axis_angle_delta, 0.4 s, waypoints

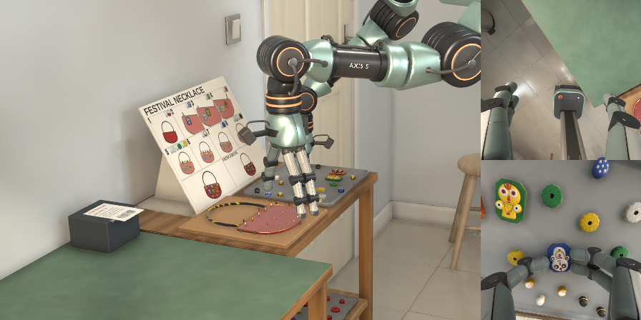R 234 -515 7, 0 0 -100, 58 82 0, 27, tips 0 -24 129, 12 20 130, -12 20 130. L 614 134 243, 0 0 -100, 0 -100 0, 126, tips 0 75 145, 12 -74 147, -12 -74 147. Base. Camera 1195 1283 699, -38 -88 -29, -91 41 -4

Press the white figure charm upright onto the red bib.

right position: 0.0 0.0 1.5; gripper: 1.1; thumb: 0.0 0.3 0.0; index: 0.0 -0.2 0.0; middle: 0.0 -0.3 0.0
left position: 0.0 0.0 0.0
base: 0.0 0.0 0.0
